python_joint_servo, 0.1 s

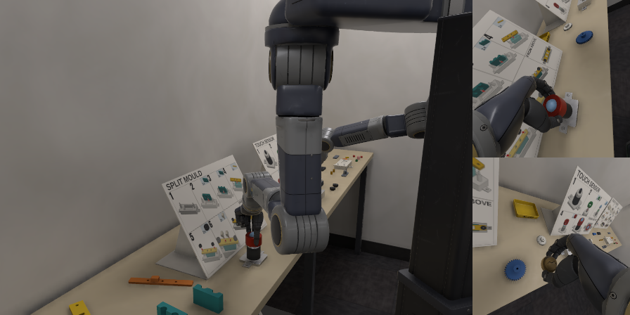R joints 18 60 -89 49 37 -42 49, 659 -105 142, 0 0 -100, 100 5 0, 32, tips 15 23 124, 24 69 125, 6 70 125, -10 43 56, -22 42 51. L joints -26 -4 21 89 4 -48 -3, 451 166 78, 0 0 -100, -99 13 0, 44, tips 16 -17 124, 23 -76 125, 7 -76 125, -10 -43 56, -22 -42 51. Torso joints 770. Base. Camera -525 510 580, 93 -28 -23, -28 -96 0
right.servo_j([0.306, 1.040, -1.554, 0.859, 0.644, -0.740, 0.855])
right.gripper.move(0.032)
right.move_thumb(0.015, 0.023, 0.124)
right.move_index(0.024, 0.069, 0.125)
right.move_middle(0.006, 0.070, 0.125)
right.move_ring(-0.010, 0.043, 0.056)
right.move_little(-0.022, 0.042, 0.051)
left.servo_j([-0.455, -0.075, 0.370, 1.551, 0.067, -0.838, -0.059])
left.gripper.move(0.044)
left.move_thumb(0.016, -0.017, 0.124)
left.move_index(0.023, -0.076, 0.125)
left.move_middle(0.007, -0.076, 0.125)
left.move_ring(-0.010, -0.043, 0.056)
left.move_little(-0.022, -0.042, 0.051)
torso.move(0.770)
base.move(0.000, 0.000, 0.000)

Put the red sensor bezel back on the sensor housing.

right.servo_j([0.305, 1.041, -1.554, 0.857, 0.645, -0.740, 0.854])
right.gripper.move(0.017)
right.move_thumb(0.016, 0.039, 0.120)
right.move_index(0.023, 0.059, 0.123)
right.move_middle(0.006, 0.063, 0.123)
right.move_ring(-0.011, 0.042, 0.056)
right.move_little(-0.021, 0.042, 0.051)
left.servo_j([-0.408, -0.027, 0.462, 1.503, 0.374, -0.925, -0.635])
left.gripper.move(0.029)
left.move_thumb(0.019, -0.057, 0.110)
left.move_index(0.021, -0.055, 0.120)
left.move_middle(0.006, -0.056, 0.118)
left.move_ring(-0.010, -0.042, 0.056)
